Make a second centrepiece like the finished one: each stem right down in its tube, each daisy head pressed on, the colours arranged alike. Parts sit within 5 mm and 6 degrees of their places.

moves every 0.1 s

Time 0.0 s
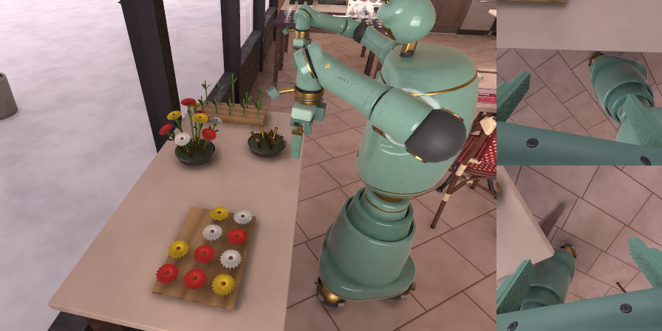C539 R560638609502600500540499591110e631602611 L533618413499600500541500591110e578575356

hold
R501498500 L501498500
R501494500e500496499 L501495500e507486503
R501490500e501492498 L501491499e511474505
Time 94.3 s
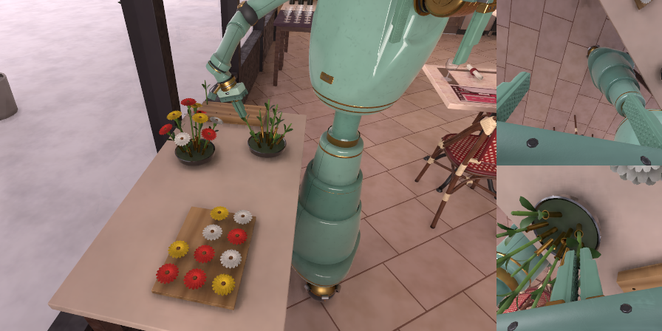C539 R495654511541591493425538554005e499575577 L571544375500600500452500588110e641477393

R509518500
R506513500
R504508500
R502505500501500500517
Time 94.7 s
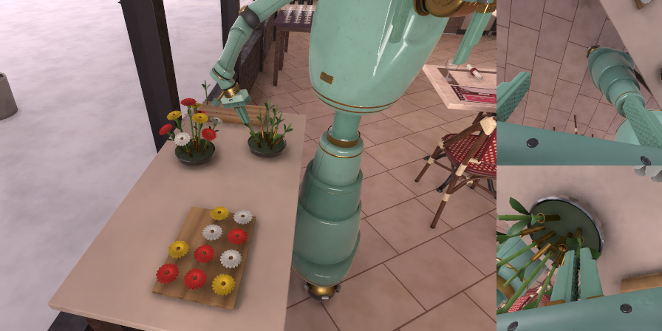C539 R498660510541591493425538554005e500578575 L571544375500600500452500588110e641477393

hold
hold
hold
R500498500
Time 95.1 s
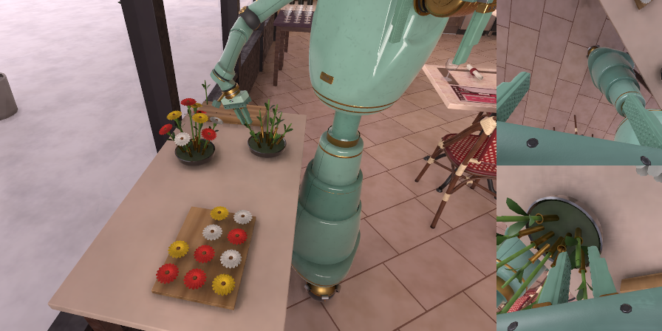C539 R498661511541591493425538554022e500578575 L571544375500600500453500588110e641477393

R498494501
R496489502
R493485501
R493483501
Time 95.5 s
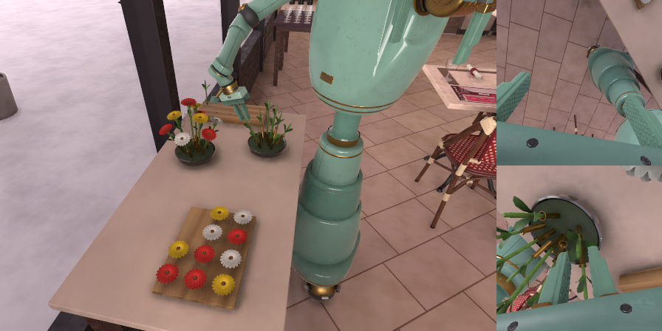C539 R496656511541591493425538554022e499576576 L571544375500600500452500588110e641477393

R495488500
hold
hold
hold
R495494506
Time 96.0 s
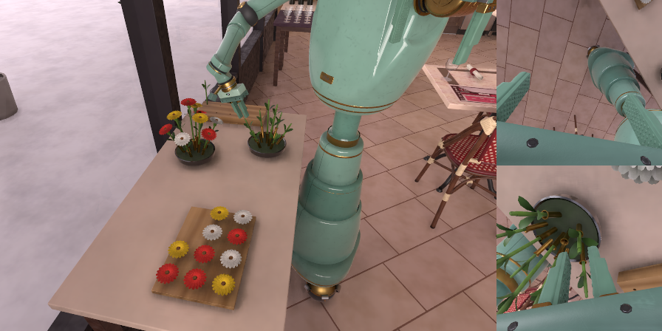C539 R495654511541591493425538554022e499575576 L571544375500600500452500588110e641477393

R488488515500500502500
R477488529501500505500
R471492541501500507500
R469495548502500507500
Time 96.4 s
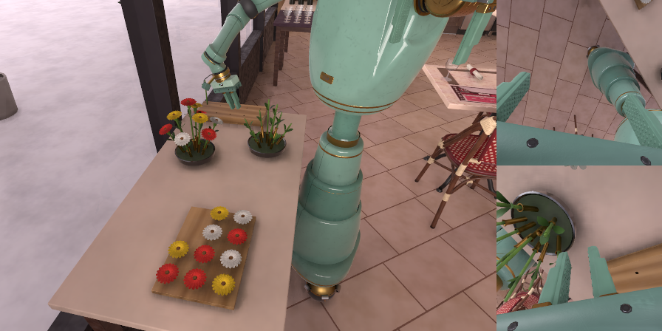C539 R485649524534594494422532554022e499569584 L571544375500600500453500588110e641477393

R471496550502500508500
R472496550502500508500
R472495551502500509500
R470494551502500509500
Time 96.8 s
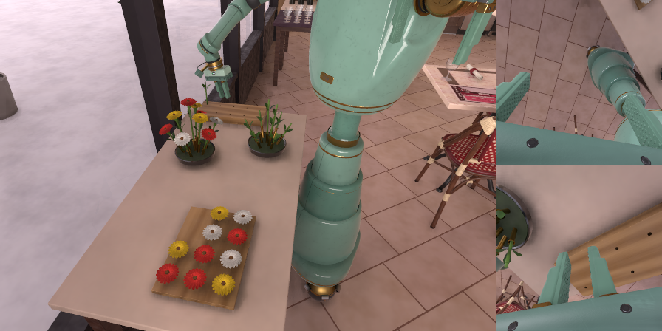C539 R473648545523597497419521555022e503562594 L571544375500600500452500588110e641477393

R470493550502500508500
R471493550502500508500
R471494551502500509500
R471495552502500509500
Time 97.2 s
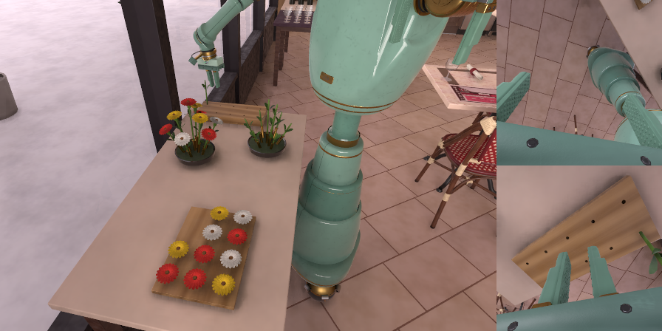C539 R461645566511599499417510555022e506556602 L571544375500600500452500588110e641477393

R470494551502500508500
R472495548502500508500
R474498544501500507500
R481504532501500505500
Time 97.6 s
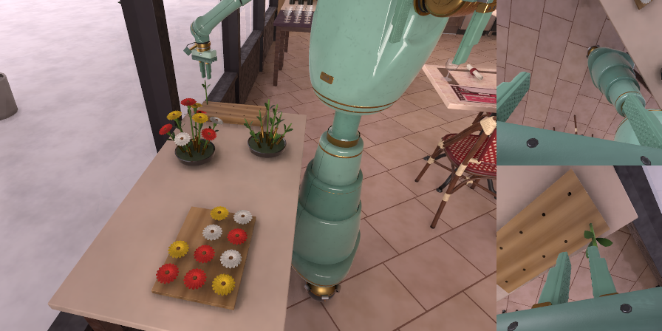C539 R450644586502600501417501555022e508553604 L571544375500600500452500588110e641477393

R488510520
R495508508
hold
hold
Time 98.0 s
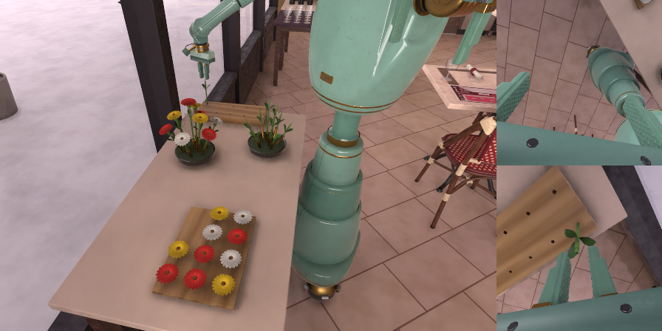C539 R448647589500600502417499555022e507555603 L571544375500600500453500588110e641477393

hold
R500500500
R500501500
R500507499
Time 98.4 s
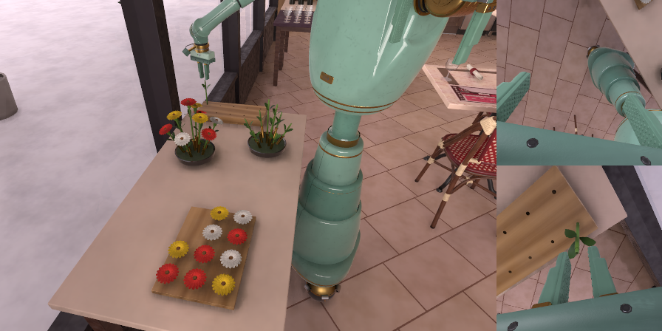C539 R448647589500600502417499555022e507555603 L571544375500600500452500588110e641477393

R500514498500500500494
R501518499e496509492
R501516500
R501509500
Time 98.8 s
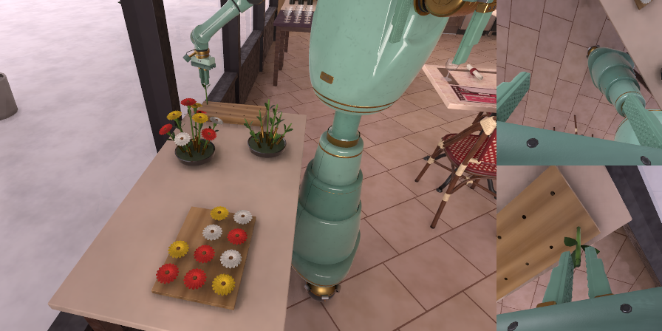C539 R448654589500600502417499555016e506559600 L571544375500600500452500588110e641477393

hold
R501500500
R500500500500500500484
R500500500
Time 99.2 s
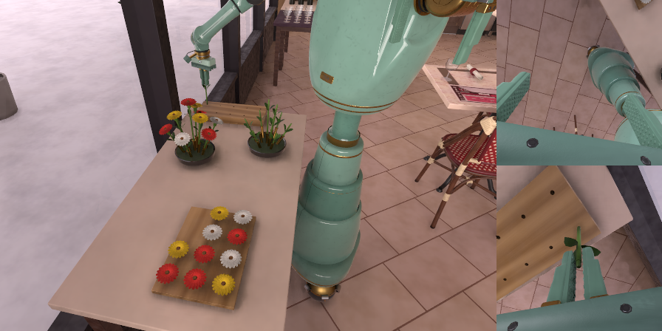C539 R448654589500600502417499555005e506559600 L571544375500600500453500588110e641477393

hold
hold
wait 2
R500494500
R500487500
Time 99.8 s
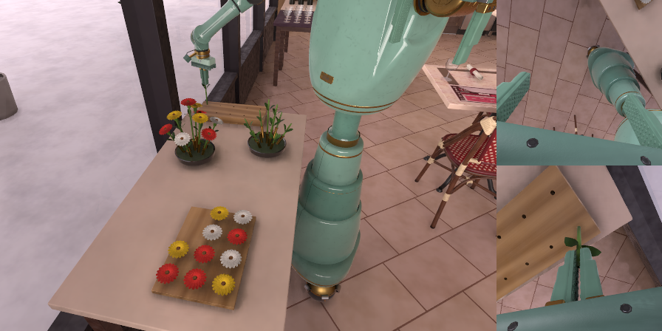C539 R448653589500600502417499555005e506559600 L571544375500600500453500588110e641477393

R500479500
R502474498
R508472490500501499500
R515473480500502498500
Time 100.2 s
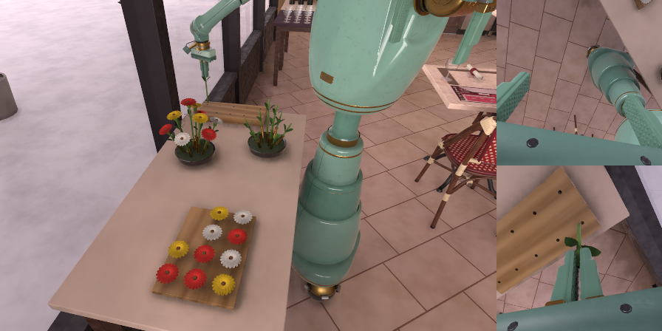C539 R450642586500600502417499556005e508552604 L571544375500600500452500588110e641477393

R523479468499504497500
R529485458499505496500
R532489454500505496500
R531488454500505496500
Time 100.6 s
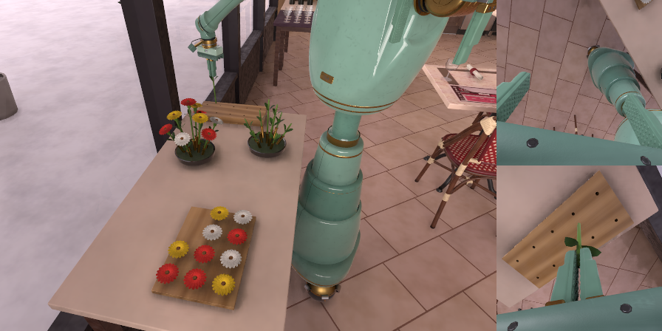C539 R461636569505600502421502562005e510547607 L571544375500600500452500588110e641477393

R532487455499505496500
R533486455499506496500
R532487455499506496500
R531488455500505495500
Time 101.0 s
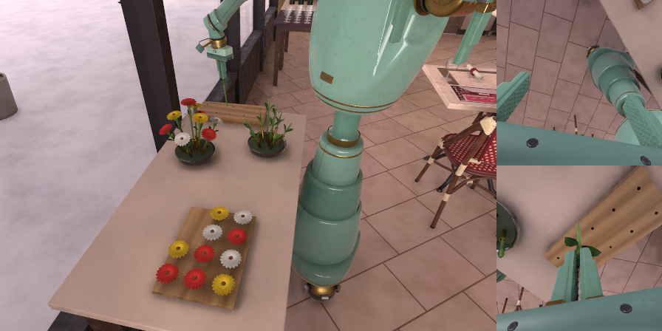C539 R474630551509600501427506568005e509548606 L571544375500600500452500588110e641477393

R531488454500505495500
R531487454500505496500
R531488454499505496500
R532490454499505496500
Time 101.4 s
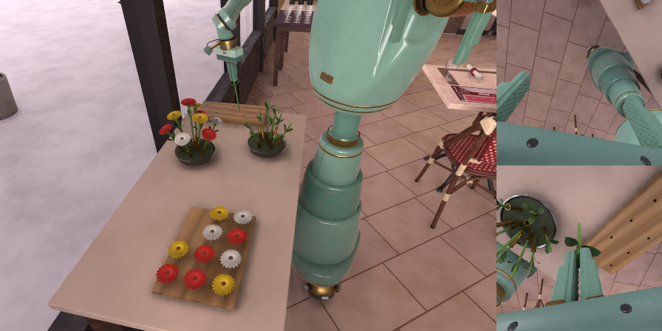C539 R487625532515599500432511573005e504553600 L571544375500600500452500588110e641477393

R532491455500506496500e484514477
R530491457500506496500e483512474
R527493461500505496500
R525499466499504497500
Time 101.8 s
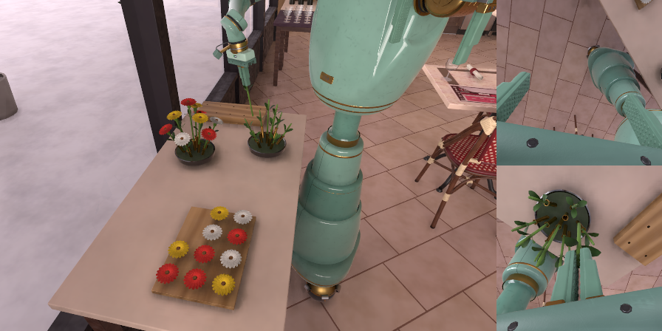C539 R499622514520598499439514578005e498559590 L571544375500600500453500588110e641477393

R517514478499504498500
R509528490500503498500
R504530496500502498500
R502524498
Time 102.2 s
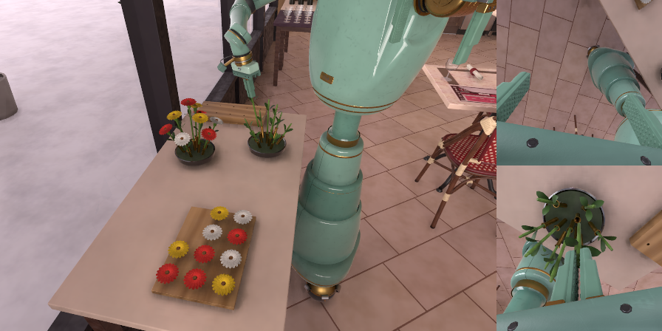C539 R502632510523597498442516580005e497566584 L571544375500600500452500588110e641477393

R501513499
hold
hold
hold
R501504499
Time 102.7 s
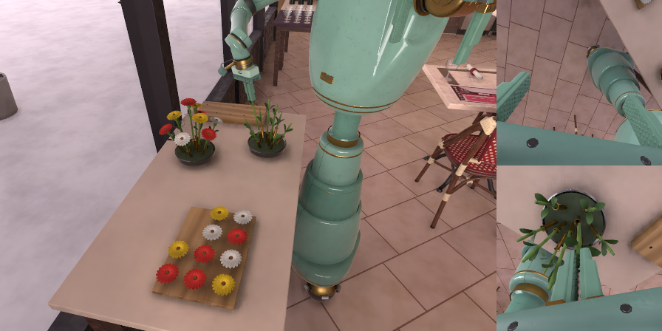C539 R503635510523597497442515580005e498567583 L571544375500600500452500588110e641477393

R502509498
R504512498
R505514498
R505518499
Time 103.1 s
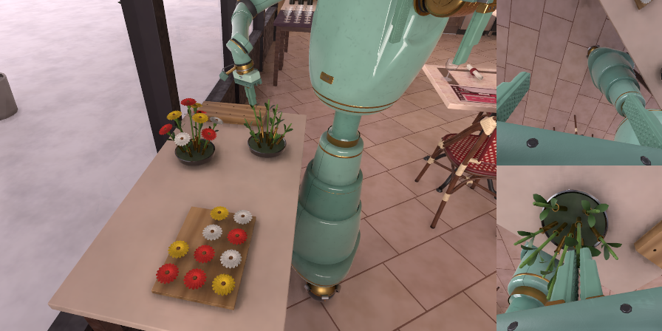C539 R504639509523597498442516580005e498570582 L571544375500600500452500588110e641477393

R505521500
R504519500
R504514500
R502509500
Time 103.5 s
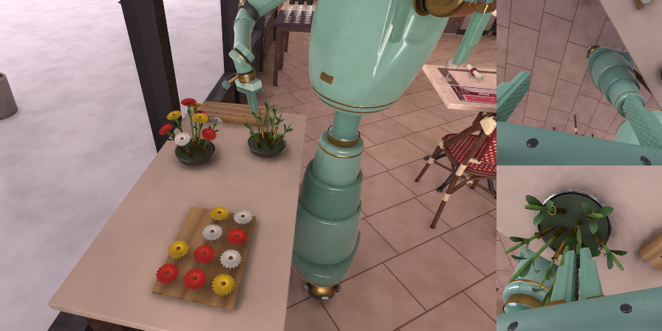C539 R506647509523597498442516580005e500574581 L571544375500600500452500588110e641477393

R501505500500500500517
hold
hold
hold
R500499500
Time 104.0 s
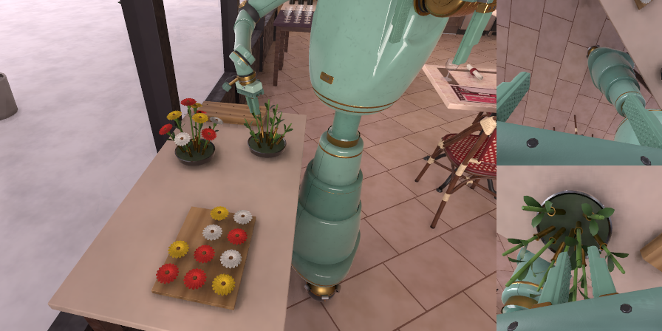C539 R506648509523597498442516580022e500574581 L571544375500600500453500588110e641477393

R499494500
R497489500
R496483501
R495481501
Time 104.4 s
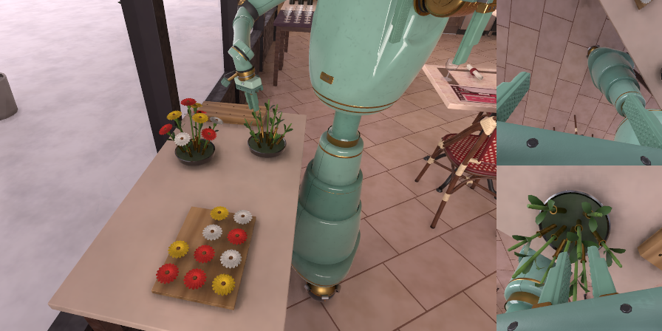C539 R505643509523597497442516580022e499572581 L571544375500600500452500588110e641477393

R496487501
hold
hold
hold
R498494504500500501500
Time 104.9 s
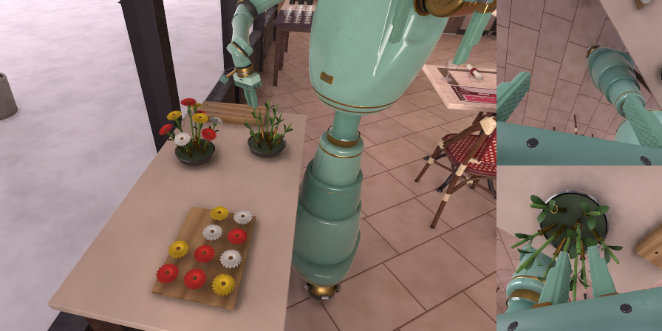C539 R504641509523597498442516580022e499571582 L571544375500600500452500588110e641477393

R496490509501500503500
R493494519501500508500
R492502528502500512500
R491506534503500513500
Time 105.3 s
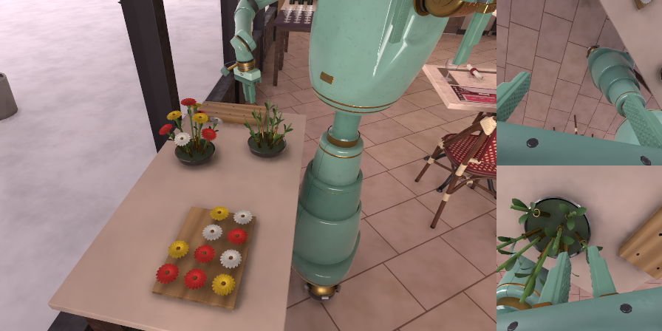C539 R501640518510599500441506581022e500567588 L571544375500600500453500588110e641477393

R491506534503500512500
R492505529501500508500
R495503521
R497502511500500501500
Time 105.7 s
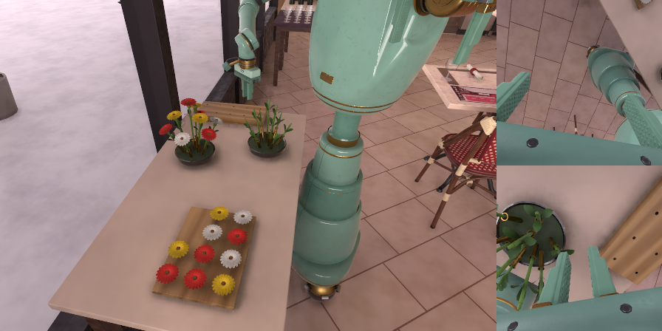C539 R498642528501600501441500581022e505562597 L571544375500600500452500588110e641477393

hold
hold
R500499500
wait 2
B500500499
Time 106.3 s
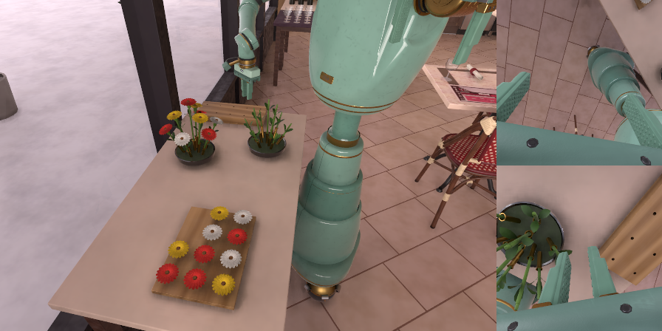C539 R498642529501600501441499581022e505562597 L571544375500600500453500588110e641477393

B499502494
B498505487
B497509480
B496512474
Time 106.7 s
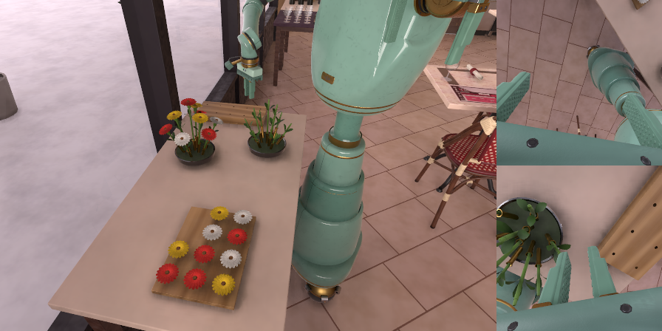C539 R501642531501600501444499583022e510562599 L567544375500600499456500590110e639477390

B495514467
B494516460
B493519454
B492522448
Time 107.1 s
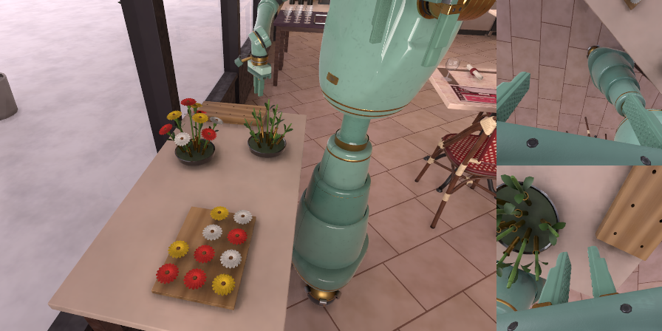C539 R512642537501600501455500589022e527562603 L558544374500600500468500595110e632477381

B492525443
B491527437
B491529432
B490530428
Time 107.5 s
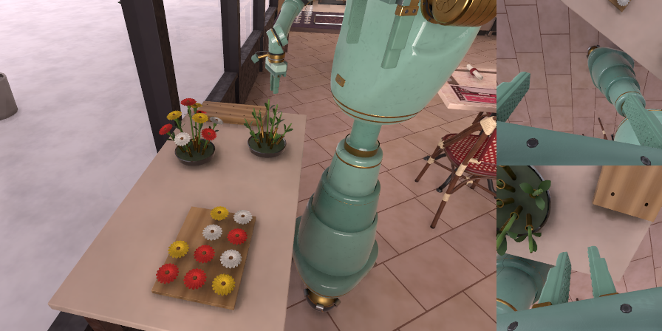C539 R529642543501600501472499596022e555562605 L545544374499600500486500599110e619477368

B490532424
B489534421
B489536417
B489536415
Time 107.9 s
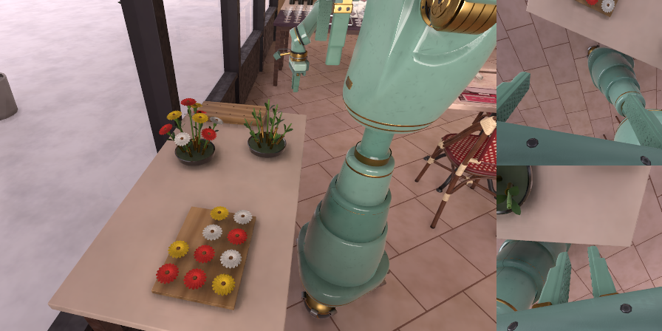C539 R551642546501600501495499600022e590562600 L528544377499600500509500600110e599477355

B489537413
B488538412
B488538411
B488537411
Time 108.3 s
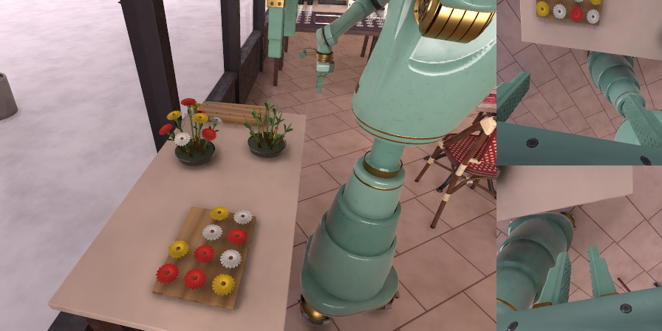C539 R576642543501600500521499598022e628562586 L511544386499600500534500594110e573477346

B489537412
B489537413
B489537415
B488536416
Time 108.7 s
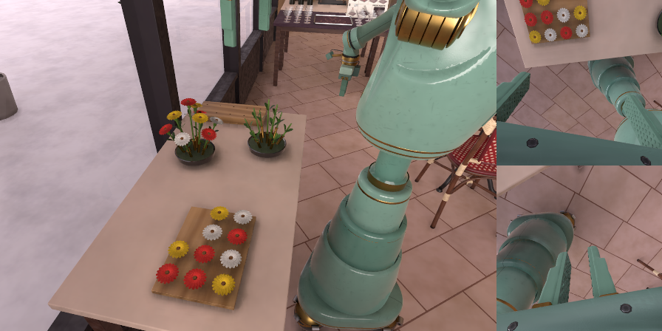C539 R599642534501600500544499590022e660562562 L496544399499600500556500583110e547477345

B489534420
B489533422
B490532426
B490530430
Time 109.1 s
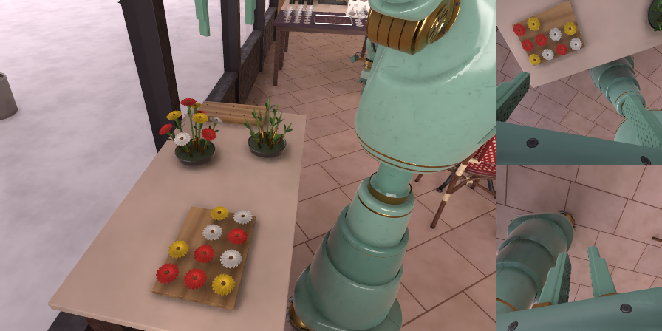C539 R617642521501600500563499578022e683562535 L487544412499600500573500568110e524477348

B491528435
B492525440
B492523445
B493521450
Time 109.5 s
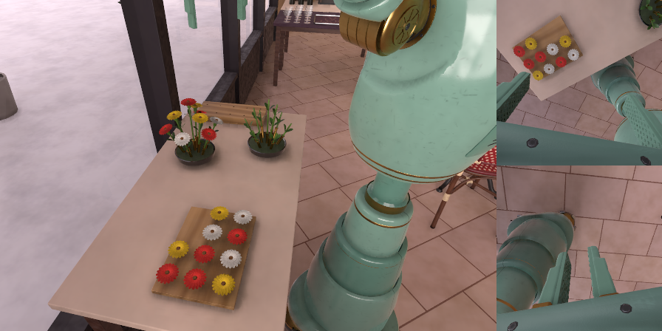C539 R628642510501600499575499566022e696562511 L482544424500600500584500555110e507477355

B494519456
B494516463
B495512470
R501500500 B496510476
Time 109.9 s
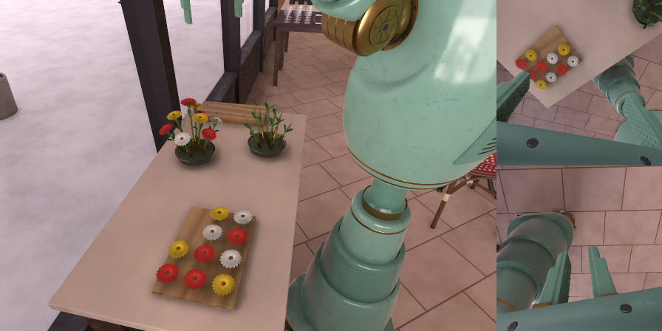C539 R634642501501600499582499558022e702562494 L479544431500600500589500546110e496477361

B498507483
B499504490
hold
hold
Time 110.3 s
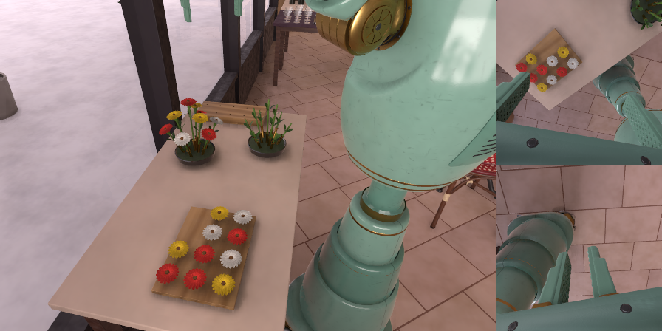C539 R636642499501600499583499555022e704562489 L479544434500600500590500543110e493477363

hold
L501500496500500500497
L501504491500500500493e494510489
L502519484e483526480
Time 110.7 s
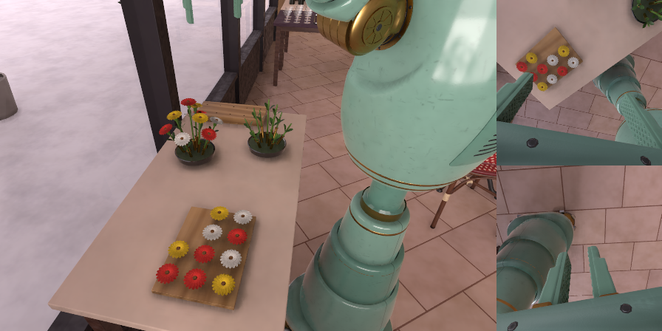C539 R636642500501600499583499555022e704562489 L480546431499600501590500543103e493479361

L502535478500500500497e480533476
L502545474e485532476
L503548473500500500497
L505549474
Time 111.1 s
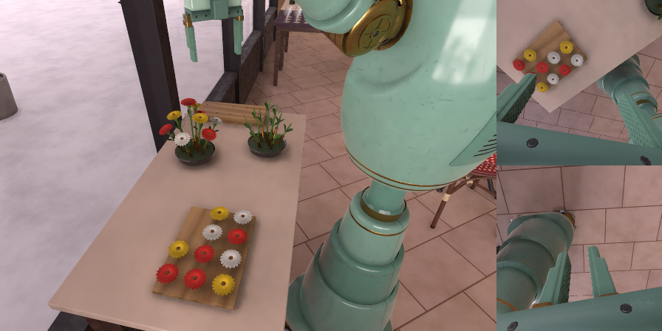C539 R636642499501600499583499556022e704562489 L480565421500600501590500543097e486492351

L505548474500500500496
L504549472
L503549470499500500497
L503548470
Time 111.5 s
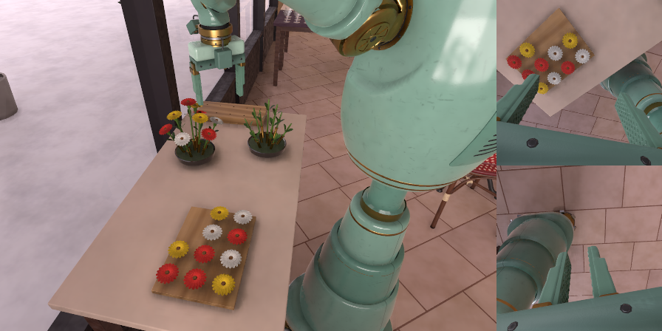C539 R636642499501600499583499555022e704562489 L482586409500600501590500543090e486500344

L503546471500500501496
L502546474e498513494
L501547475500500500497
L501548476
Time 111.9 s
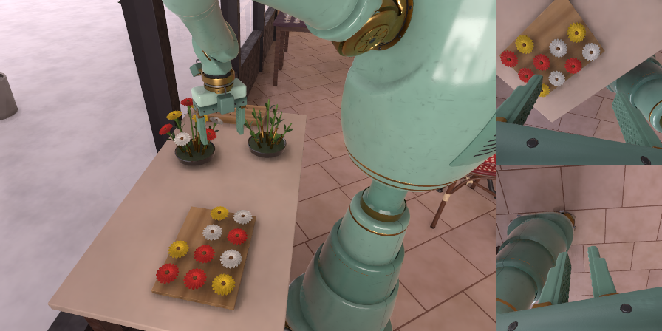C539 R636642499501600499583499555022e704562489 L483606399500600501590499543083e485505341

L503549474499500500496
L504549473
L504550472500500501497
L502550472
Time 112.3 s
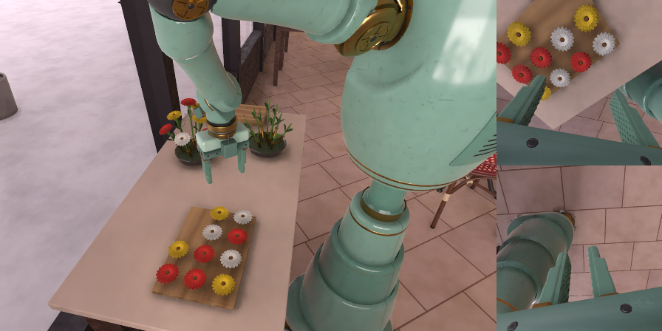C539 R636642500501600499583499556022e704562489 L484627388500600501590500544076e480513343

L500551473500500501496
L501551473
L502550474500500500497
L503550473
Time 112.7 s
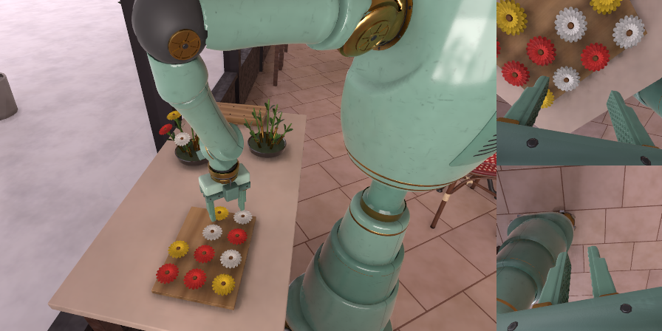C539 R636642500501600499583499556022e704562489 L485649376500600501590499544069e475527347

L502548473
L502547475
L503544478
L503535485
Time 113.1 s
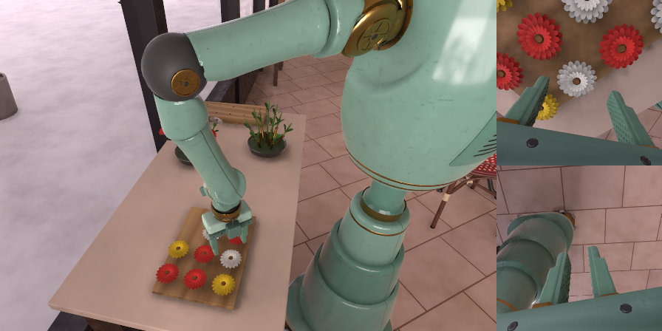C539 R636642499501600499583499556022e704562489 L486668366500600501590499544069e473543351

L501524491
L500513496
hold
hold
hold
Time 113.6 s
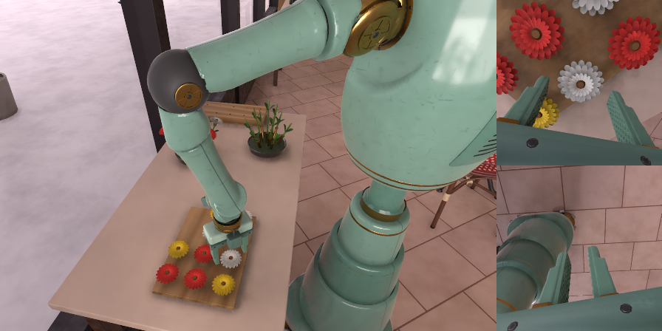C539 R636642499501600499583499556022e704562489 L486673365500600501590500544069e473549353

hold
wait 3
L500508502
L501516502500500500497
L502520501500500500507
